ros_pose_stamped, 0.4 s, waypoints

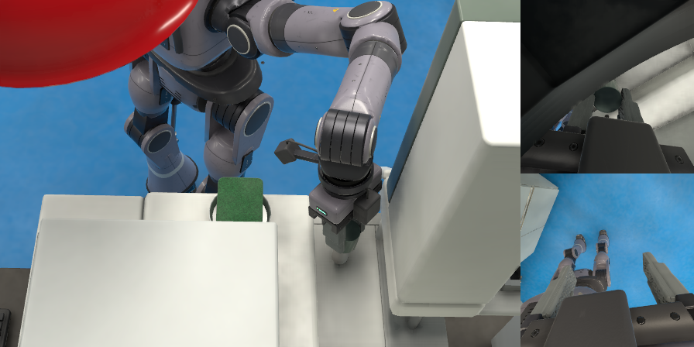R 376 -251 1308, 0 0 -100, 0 -100 0, 94. L 282 656 1301, -1 17 -99, 100 4 0, 34. Camera 725 873 2243, -39 -34 -86, -71 71 4
right_pose: {position: {x: 0.3756, y: -0.2507, z: 1.3082}, orientation: {x: 1.000, y: 0.000, z: 0.000, w: 0.000}}
right_gripper: {position: 0.0940}
left_pose: {position: {x: 0.2815, y: 0.6558, z: 1.3011}, orientation: {x: -0.691, y: -0.717, z: -0.058, w: 0.063}}
left_gripper: {position: 0.0344}

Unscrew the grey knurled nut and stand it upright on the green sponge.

right_pose: {position: {x: 0.3759, y: -0.2512, z: 1.3080}, orientation: {x: 1.000, y: 0.000, z: 0.000, w: 0.000}}
left_pose: {position: {x: 0.2856, y: 0.6558, z: 1.3062}, orientation: {x: -0.422, y: -0.902, z: -0.034, w: 0.082}}
left_gripper: {position: 0.0244}
